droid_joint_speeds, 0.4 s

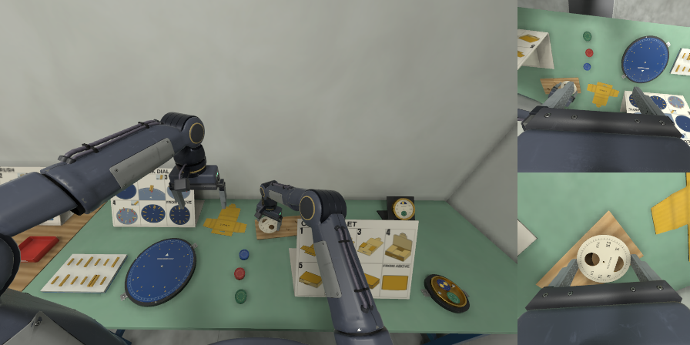R joints -15 71 -3 56 -19 60 55, 614 -46 894, 0 0 -100, 50 86 0, 99. L joints -23 12 -1 85 -18 91 24, 416 163 1243, 0 0 -100, 0 100 0, 110. Torso joints 592. Base. Camera 61 1 1621, 80 0 -60, 0 -100 0

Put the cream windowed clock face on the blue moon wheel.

[-0.04, -0.11, 0.01, 0.00, 0.02, 0.12, -0.01, 0.19, 0.00, 0.00, 0.00, 0.00, 0.00, 0.00, 0.00, 0.00, 0.000, 0.000, 0.000, 0.000]
